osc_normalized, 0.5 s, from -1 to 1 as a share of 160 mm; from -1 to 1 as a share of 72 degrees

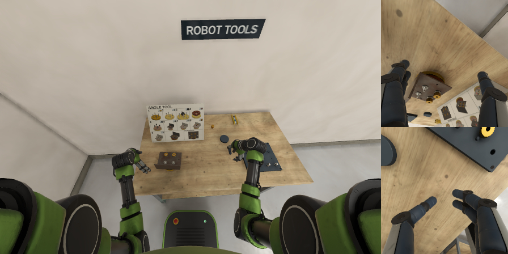R 489 -289 95, 0 1 -100, -78 -63 -1, 29, tips 0 -24 145, 12 23 146, -12 23 146. L 447 306 97, 13 -22 -97, 86 50 0, 126, tips 0 75 145, 12 -74 147, -12 -74 147. Base. Head 0 52. Camera 108 0 887, 62 0 -78, 0 -100 0

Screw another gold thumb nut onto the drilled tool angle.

[0.003, -0.590, -0.099, 0.000, -0.001, -0.066, 0.50, 0.000, 0.000, 0.000, 0.000, 0.000, 0.000, 0.000, 0.000, 0.000, 0.000, -0.002, 0.000, 0.000, 0.000, 0.000, -1.00, 0.000, 0.000, 0.000, 0.000, 0.000, 0.000, 0.000, 0.000, 0.000, 0.000, 0.000, 0.000, 0.000, 0.000]
